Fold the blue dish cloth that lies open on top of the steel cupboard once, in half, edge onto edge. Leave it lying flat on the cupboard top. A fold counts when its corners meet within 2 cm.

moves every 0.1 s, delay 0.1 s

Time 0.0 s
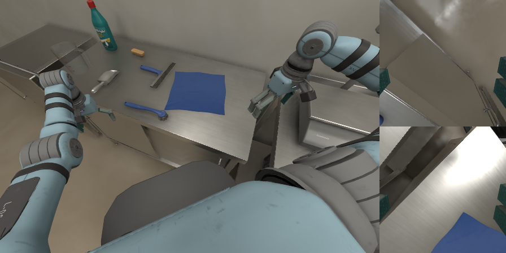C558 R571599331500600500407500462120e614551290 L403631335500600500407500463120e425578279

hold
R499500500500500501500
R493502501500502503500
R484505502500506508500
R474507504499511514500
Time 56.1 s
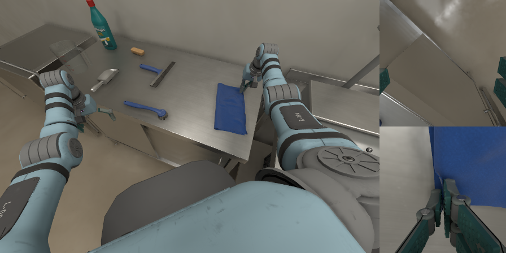C558 R572634393496597522401493515002e567578321 L403631335500600500407500463120e425577279

hold
hold
hold
hold
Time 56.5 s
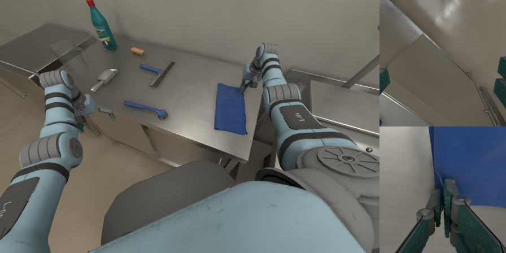C558 R572634393496597522401493515002e567578321 L403631335500600500407500463120e425577279

hold
hold
R499500499
R499499499
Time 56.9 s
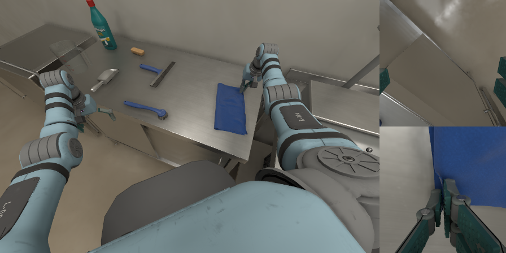C558 R572634393496597522401493515002e567578321 L403631335500600500407500463120e425577279

R500494500
R501489500500501500500
R500489500
R500492500
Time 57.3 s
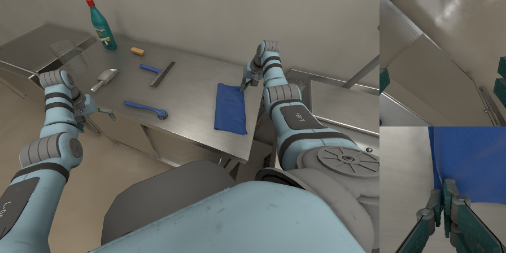C558 R572631393496597522402493516002e568578321 L403631335500600500407500463120e425577279

hold
hold
hold
hold
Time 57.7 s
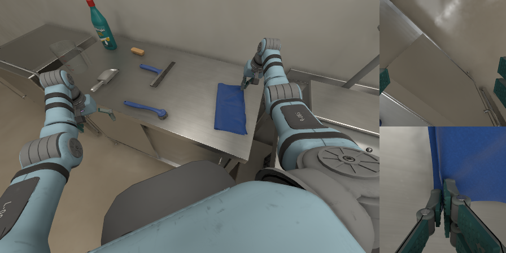C558 R572630393496598522402493516002e568578321 L403631335500600500407500463120e425577279

R501501499502499506500
R502502498503499511500
R504503498504498512500
R505505500504498512500
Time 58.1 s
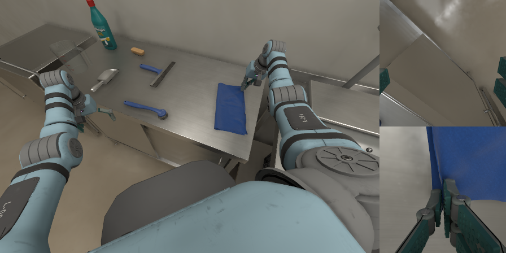C558 R573631393484595525403480514002e573579319 L403631335500600500407500463120e425577279

R504505500504498513500
R503503500505498512500
hold
R501500500501500502500
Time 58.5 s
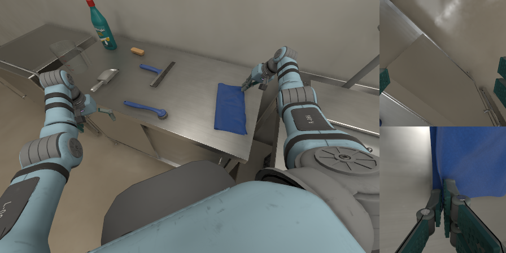C558 R574632393469590530407465510002e577578318 L403631335500600500407500463120e425577279

hold
hold
hold
R500500500500500500528
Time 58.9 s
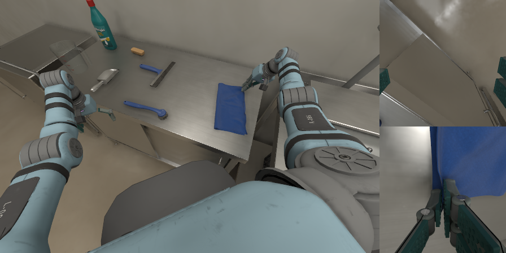C558 R574632393469590530407465510002e577578317 L403631335500600500407500463120e425577279

hold
hold
hold
hold
